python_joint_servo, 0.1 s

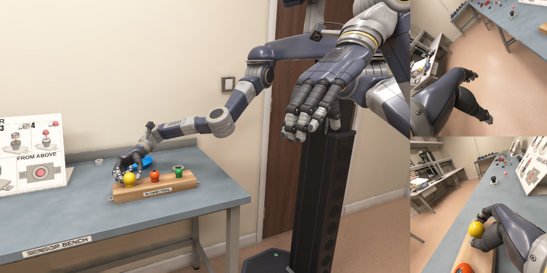R joints -15 58 87 56 5 -77 -36, 663 -178 68, 14 80 -58, 99 -13 5, 38, tips 15 20 124, 24 72 125, 7 73 125, -10 40 60, -21 40 54. L joints 69 72 -34 116 71 -115 24, 396 337 333, 0 0 -100, -100 0 0, 96, tips 15 12 123, 21 -106 124, 4 -106 125, -13 -107 122, -28 -104 102. Torso joints 630. Base. Camera 737 610 439, -41 -86 -29, -90 43 -2
right.servo_j([-0.266, 1.017, 1.522, 0.975, 0.084, -1.335, -0.633])
right.gripper.move(0.038)
right.move_thumb(0.015, 0.020, 0.124)
right.move_index(0.024, 0.072, 0.125)
right.move_middle(0.007, 0.073, 0.125)
right.move_ring(-0.010, 0.040, 0.060)
right.move_little(-0.021, 0.040, 0.054)
left.servo_j([1.205, 1.253, -0.599, 2.032, 1.241, -2.014, 0.411])
left.gripper.move(0.096)
left.move_thumb(0.015, 0.012, 0.123)
left.move_index(0.021, -0.106, 0.124)
left.move_middle(0.004, -0.106, 0.125)
left.move_ring(-0.013, -0.107, 0.122)
left.move_little(-0.028, -0.104, 0.102)
torso.move(0.630)
base.move(0.000, 0.000, 0.000)

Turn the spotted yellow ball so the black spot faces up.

right.servo_j([-0.270, 1.019, 1.521, 0.983, 0.083, -1.339, -0.629])
right.gripper.move(0.023)
right.move_thumb(0.016, 0.030, 0.122)
right.move_index(0.023, 0.066, 0.124)
right.move_middle(0.007, 0.066, 0.123)
right.move_ring(-0.010, 0.041, 0.057)
right.move_little(-0.021, 0.040, 0.052)
